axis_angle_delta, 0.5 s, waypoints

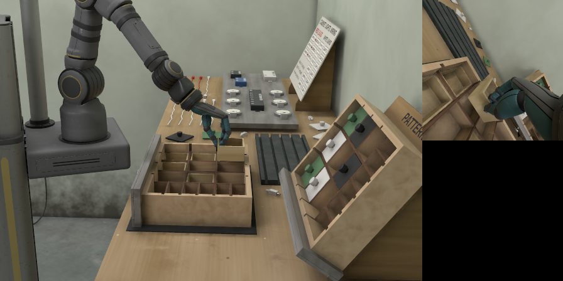R 369 -296 121, 6 -26 -96, 95 -27 13, 0, tips 13 35 104, 18 45 105, 4 45 105. Base. Camera -85 -1601 593, 30 90 -32, 95 -31 1

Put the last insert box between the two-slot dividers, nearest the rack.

position: 0.0 -0.1 -0.4; rotation: -0.16 -0.30 -0.94 1.6; gripper: 0.0; thumb: 0.6 3.6 -2.5; index: -0.2 -2.6 -1.7; middle: 0.1 -1.5 -0.8
